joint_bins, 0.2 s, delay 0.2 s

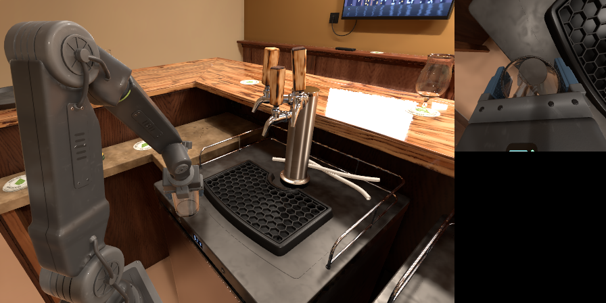R joints -35 9 133 49 16 -70, 283 206 67, 25 43 -87, 87 -50 0, 79. Camera 31 -350 523, 52 70 -48, 79 -61 -3

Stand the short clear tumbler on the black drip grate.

128 122 128 113 132 144 203
